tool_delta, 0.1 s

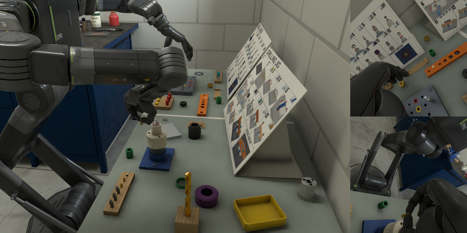R -95 379 705, 4 98 22, -78 -11 62, 0, tips 17 36 106, 19 53 108, 7 44 65, -10 42 57, -22 42 52. L 1 362 1261, 0 100 0, -99 0 13, 96, tips 15 12 123, 21 -106 124, 4 -106 125, -13 -107 122, -28 -104 102. Base. Camera 1334, 0 46 89, 100 1 0

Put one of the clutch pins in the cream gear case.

R440500508497501496500t501503499i501496498m500500500r500500500l500500500 L500500500500500500500 B500500500
